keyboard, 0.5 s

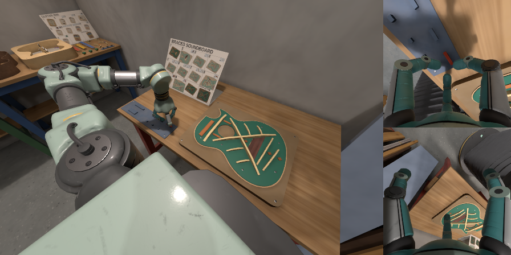R 430 310 -71, 0 100 0, -91 0 42, 142, tips 0 -82 147, 71 41 147, -71 41 147. L -124 481 448, 0 100 0, 60 0 80, 27, tips 0 21 132, 19 -11 132, -19 -11 132. Base. Head 45 50. Camera 529, 0 77 64, 100 0 0

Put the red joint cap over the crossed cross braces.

L> a1 f15 s2
